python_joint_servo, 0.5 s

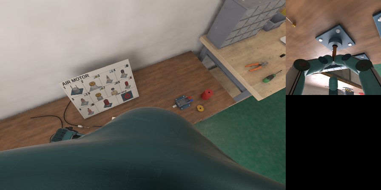R joints -86 14 81 9 -55 -142, 24 470 58, -52 13 -85, -50 -85 18, 28, tips 0 -10 152, 9 5 153, -39 23 153. Torso joints 727. Base. Camera 91 9 840, 44 6 -90, 14 -99 0
arm.servo_j([-1.496, 0.249, 1.405, 0.150, -0.968, -2.481])
arm.gripper.move(0.028)
arm.move_thumb(0.000, -0.010, 0.152)
arm.move_index(0.009, 0.005, 0.153)
arm.move_middle(-0.039, 0.023, 0.153)
torso.move(0.727)
base.move(0.000, 0.000, 0.000)

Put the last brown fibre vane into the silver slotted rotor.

arm.servo_j([-1.496, 0.250, 1.379, 0.153, -0.943, -2.486])
arm.move_middle(-0.040, 0.023, 0.153)
